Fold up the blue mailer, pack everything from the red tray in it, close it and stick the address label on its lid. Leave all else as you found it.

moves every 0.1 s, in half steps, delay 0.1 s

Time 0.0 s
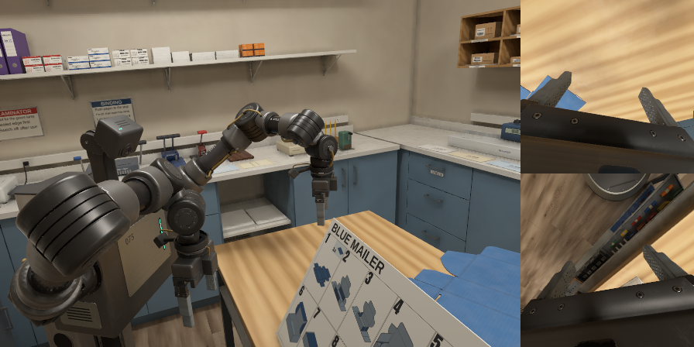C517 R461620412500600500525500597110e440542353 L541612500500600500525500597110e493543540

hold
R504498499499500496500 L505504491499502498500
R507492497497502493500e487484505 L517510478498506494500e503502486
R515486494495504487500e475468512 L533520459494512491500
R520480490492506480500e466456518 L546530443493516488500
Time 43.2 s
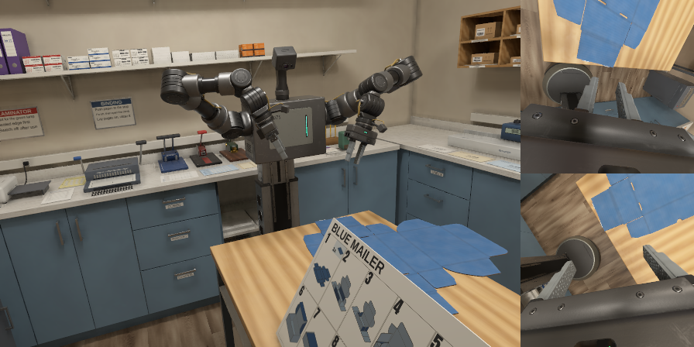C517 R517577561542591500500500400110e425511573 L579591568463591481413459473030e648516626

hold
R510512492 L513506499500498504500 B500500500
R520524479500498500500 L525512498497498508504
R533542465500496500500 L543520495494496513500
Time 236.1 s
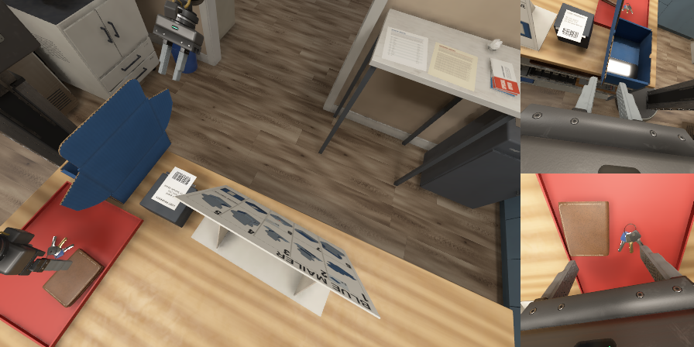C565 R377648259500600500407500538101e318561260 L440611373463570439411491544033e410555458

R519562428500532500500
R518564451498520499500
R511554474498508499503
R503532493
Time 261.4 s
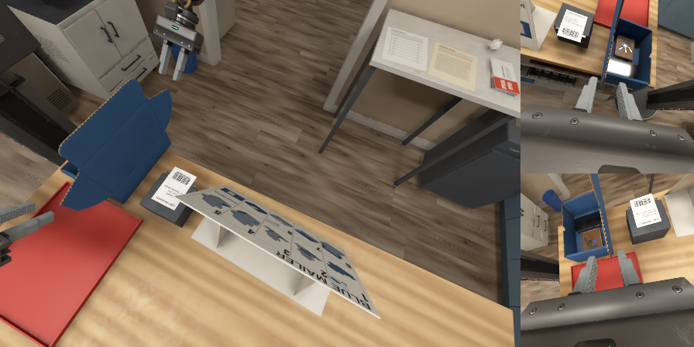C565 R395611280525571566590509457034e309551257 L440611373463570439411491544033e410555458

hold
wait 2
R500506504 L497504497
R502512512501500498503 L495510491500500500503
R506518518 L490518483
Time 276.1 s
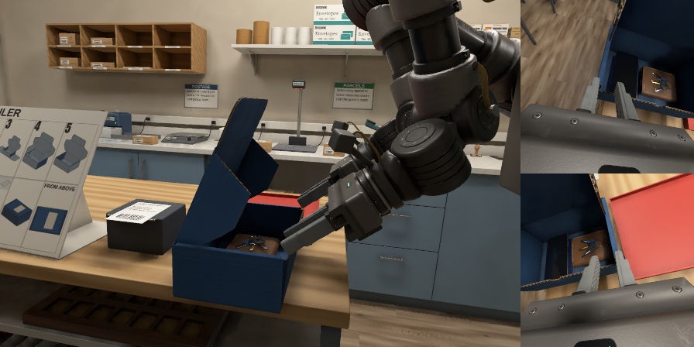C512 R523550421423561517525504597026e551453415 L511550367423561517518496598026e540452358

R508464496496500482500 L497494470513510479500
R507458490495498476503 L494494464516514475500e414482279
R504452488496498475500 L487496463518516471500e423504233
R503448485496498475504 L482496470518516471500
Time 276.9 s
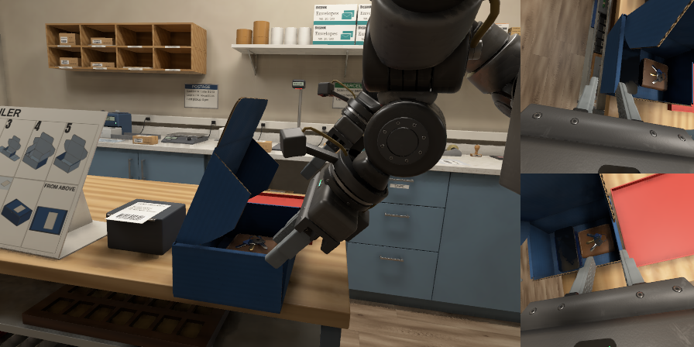C512 R524533417441580513524502597040e563432448 L507549358449576539528472592031e521459284

R491436476495498479500e541466522 L457502491520518470500
R489436477495498479504 L454502496520518470503
R485438479496498482500 L449504505520518470500
R481438476496500485503 L443506510520516473500
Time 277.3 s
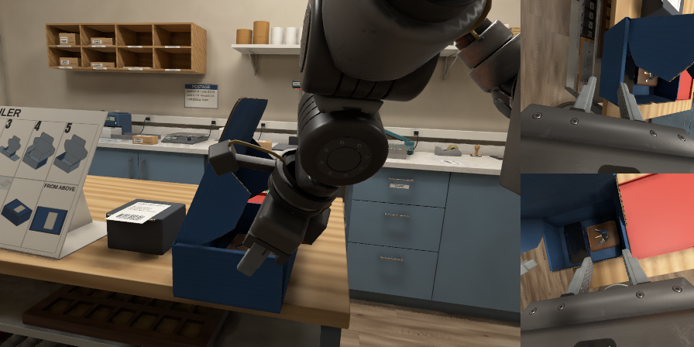C512 R522520412453587510523501597048e571425453 L498550356469578554531454584036e526470262

R475440474498500486500 L441508513518516471500
R472440470498500486503 L439508512518516471504e482528524
R471440469498500486500 L438506514518516471500
R471444469497498488504 L437508516518516471505
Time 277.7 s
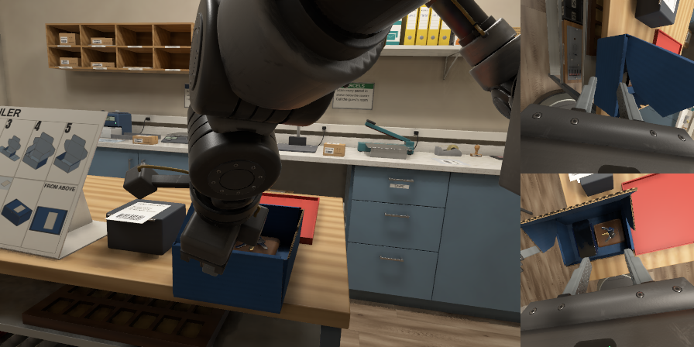C512 R518508407462592508523501597054e574422451 L487551358491575566529439573034e525477262

R468448466497498488500 L432510525518514471500
R462452467497500488500 L428510531517514473500
R454466471498500489500 L429510540516514475500
R449480475499500492500 L432508545515512476500
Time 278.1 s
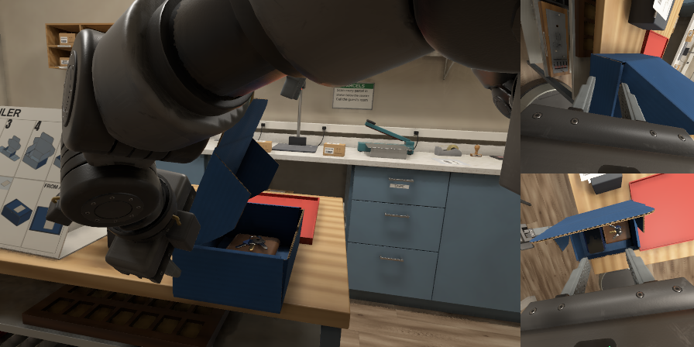C512 R512498400470595506522501598058e574420443 L474553362512566574523425562039e518484275

R443494476500498493500 L450512558510508483500
R439500478499500494505 L476520574506504492504
R444502479499500494500 L498524578502502497500
R453500483498500496500 L508522563
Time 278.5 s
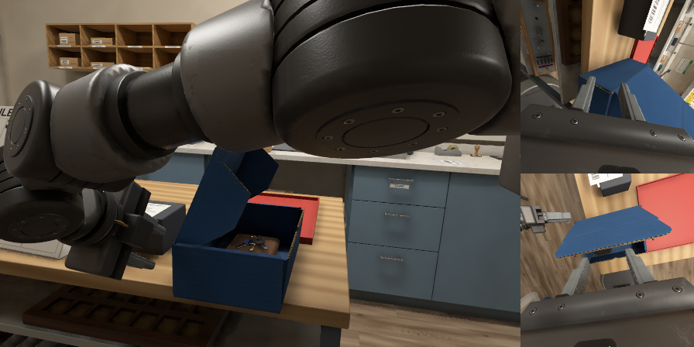C512 R501496396476597506522500598058e569424430 L464555373525558578518418555039e514494298

R469500488 L508514540
R485498494500500500497 L506506519500498500497
hold
hold
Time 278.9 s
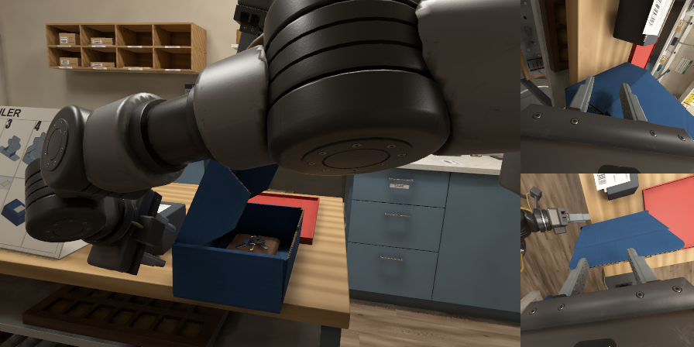C512 R494496393478598505522500598063e566428422 L465559382525557578517418555043e514498306

hold
R500500500 L500500500
hold
hold
hold
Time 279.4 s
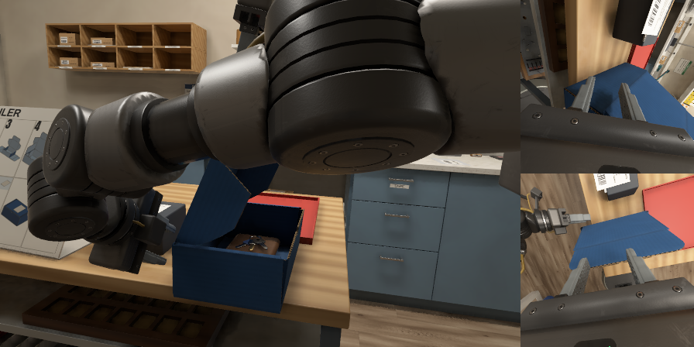C512 R494496393478597505522500598060e566428422 L465559382525557578517418555040e514498305

R499510502 L507504510
R496522502 L513510522
R492528504 L516514532
R493526502 L513514529
R502520501 L509508519
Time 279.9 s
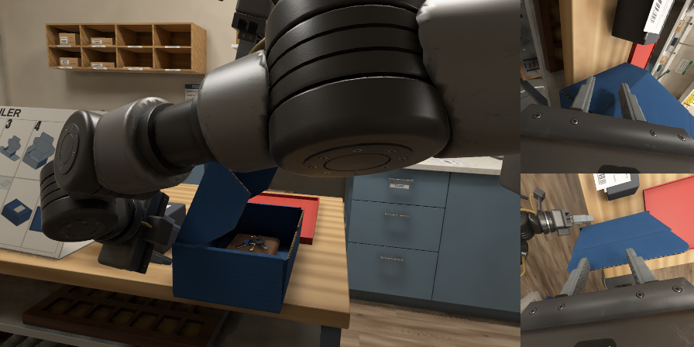C512 R493499393478597505522500598060e564430423 L467560386525557578517418555040e514498306

R515514496500500503500
R528512493e511486523
R536514492501500506500
R540518492
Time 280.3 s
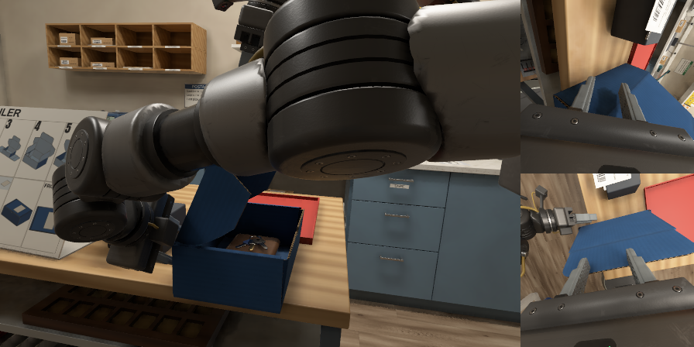C512 R495502393477597505522500598060e564429426 L468561388525557578517418555040e514499307

R540522492501500506500
R539524491
R537526490502500504500
R536526492502500504500
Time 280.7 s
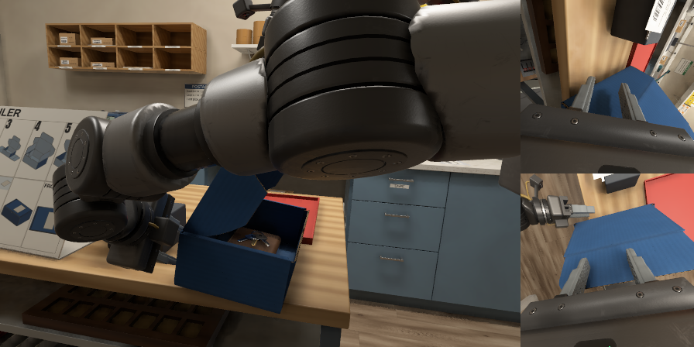C512 R502506391473596506522500598060e566427431 L468561388525557578517418555040e514499307

R535528493501500506500
R535530493501500506500
R532532494501500506500
R532534494501500506500
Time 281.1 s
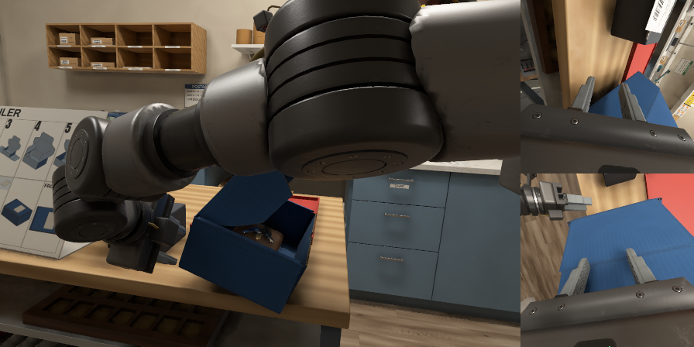C512 R509511390470595507522500598060e566427433 L468561388525557578517418555040e514499307

R530540492501500506500
R526552495502500504500 L500502500
R518568496500498503500
R507556498499500504500 L493504500500500500500
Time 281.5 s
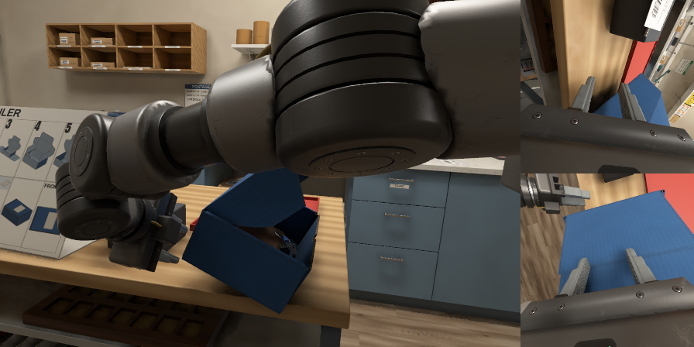C512 R516516388465593508522499598060e565428433 L469561388525557578517418555040e514499307

R510542497501500506500
R514532498501500506500e491510488
R511522498501500506500
R504512501
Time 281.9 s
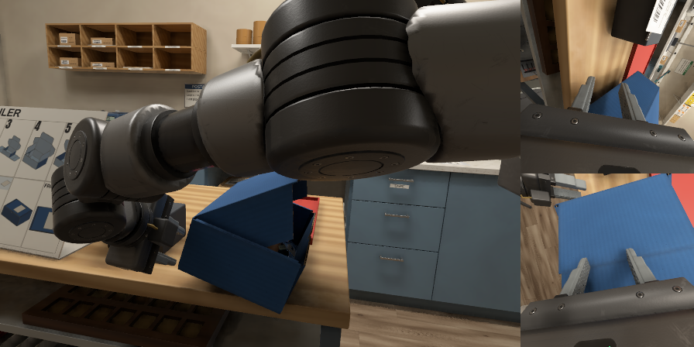C512 R517526388462592509522500598060e562432432 L468561388525557578517418555040e514499307

L499502502
hold
hold
hold
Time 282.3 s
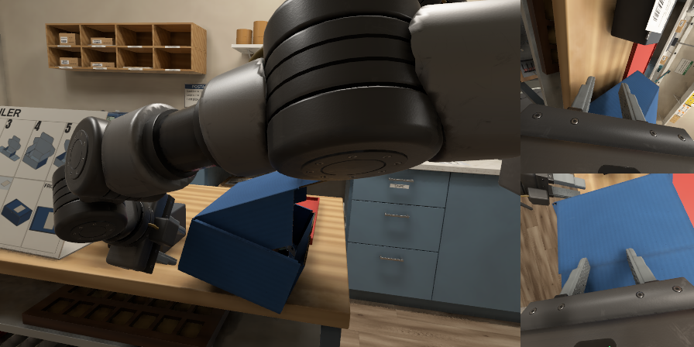C512 R517528388460591509522500598060e562432431 L468561388525557578517418555040e514499307

hold
R497500500501500506500
R493500502502500514500
R490500503505500524500
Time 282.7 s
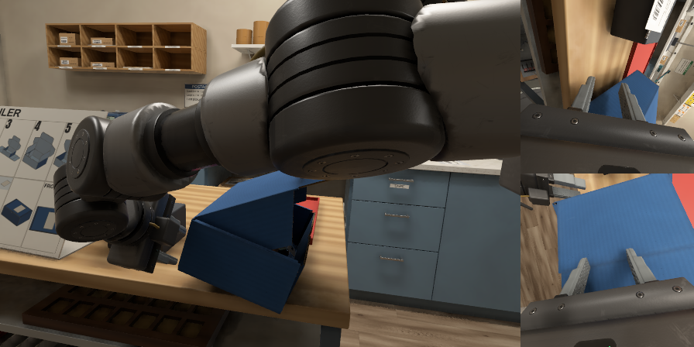C512 R517528388459591509522500598060e562432431 L468561388525557578517418555040e514499307

R488500503508500530500
R486498505508500533500
R488498506508500533500
R485498507506500532500
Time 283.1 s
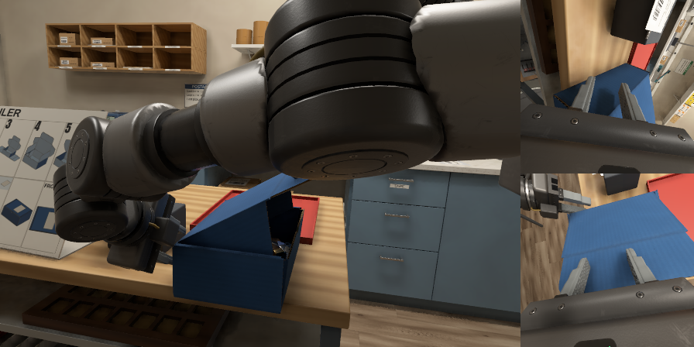C512 R515528389443582512522500598060e562432426 L468561388525557578517418555040e514499307

R485500507505500526500
R484502505502500511500
R482504504499500494500
R480504507497502483500
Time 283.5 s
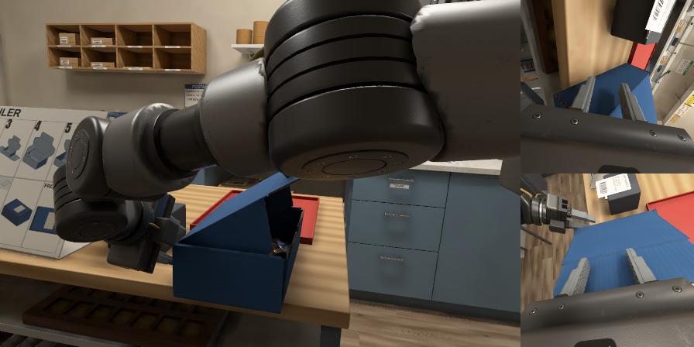C512 R512528390431571515521500598060e562433419 L468561388525557578517418555040e514499307

R480506507497500480500
R480504507496500482500
R482504504496500482500
R483504503496500482500
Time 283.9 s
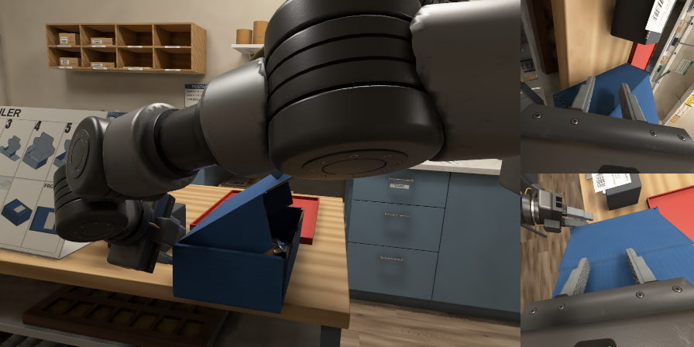C512 R508529391439578514522500598060e560434426 L468561388525557578517418555040e514499307

R483506503496500482500
R481508506496500482500e493508520
R480508507496500482500
R478510506495500484500
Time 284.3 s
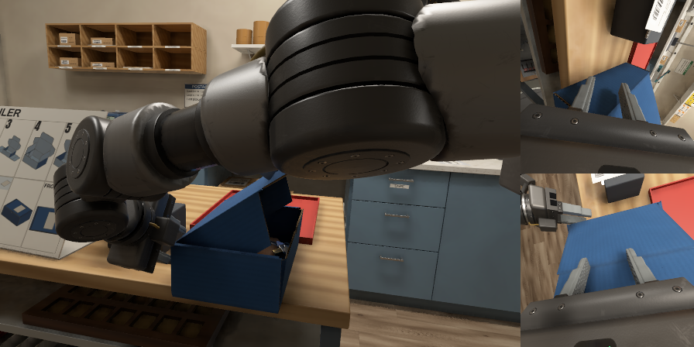C512 R505529392449585512522500598060e559436431 L468561388525557578517418555040e514499307

R479512502496500485500
R480512503497500488500
R482512501498500493500
R485512504500502497500
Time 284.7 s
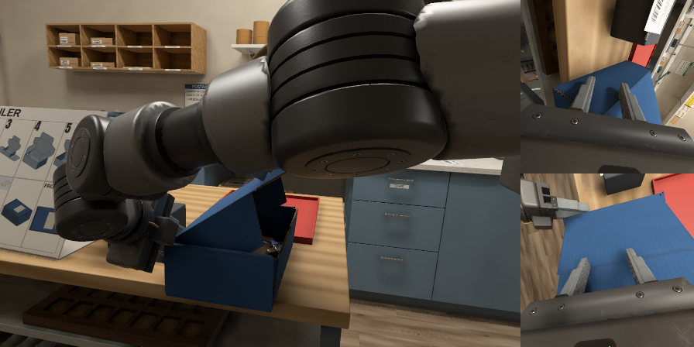C512 R502530392459591509521500598060e557438433 L468561388524557578517418555040e514499307

hold
hold
hold
hold
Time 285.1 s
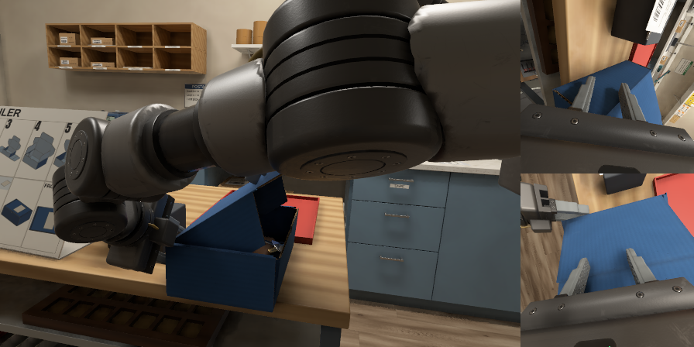C512 R500532392461591509522500598060e556440433 L468561388525557578517418555040e514499307

hold
hold
hold
R503500500
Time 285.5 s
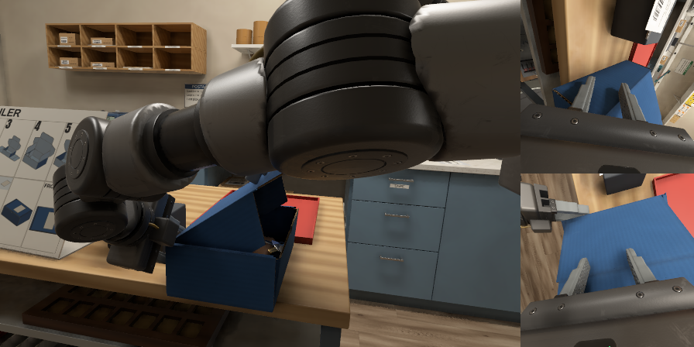C512 R500532392460591509522500598060e556439433 L468561388525557578517418555040e514499307

hold
hold
hold
L493492482
L486484465500500500503
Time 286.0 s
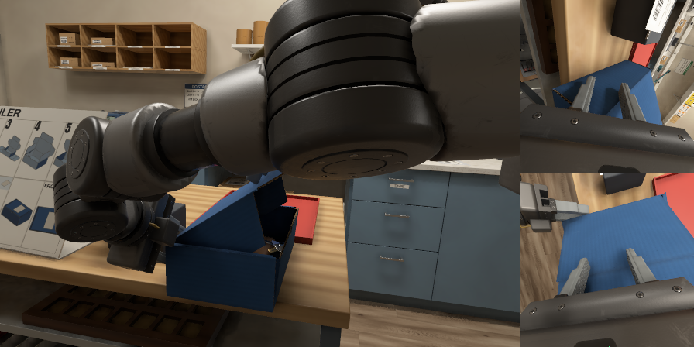C512 R500531392460591509522500598060e556439433 L468561388525557578517418555040e514499307

L474472441
L472466427501500498497
L483460425503498492500
L506462435509494484500
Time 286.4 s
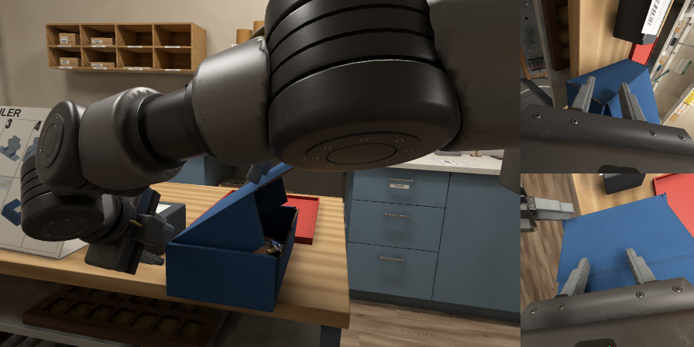C512 R500531392460591509522500598060e556439433 L464557378525557578517418554040e513496303

L529462447513492475506
L544460453517490470500
L556460464518490469500
L561458471518488469500
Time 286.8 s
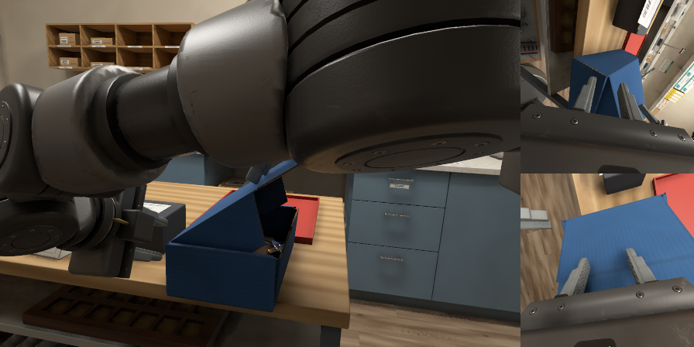C512 R500532392460591509522500598060e556439433 L468549367528547584502413548036e515495287

L569454481519488467500
L571450485519490467503e538530404
L575450486518490469500
L573452484518490469500
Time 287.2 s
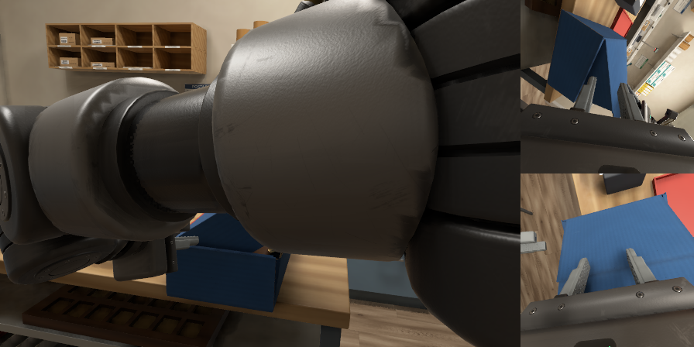C512 R500532392460591509522500598060e556440433 L480541363529530591480409537036e521500268

L572450486518488469495
L573452489518490469500
L577450500518490469500
L581454512516490472506
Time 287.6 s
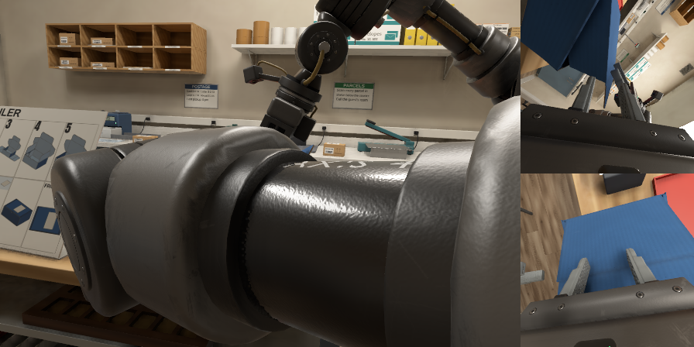C512 R500531392460591509522500598060e557440433 L494531360526514595459412524038e531508252

L571462518514492478500
L553474516511494485500
L527486510506498492500
hold
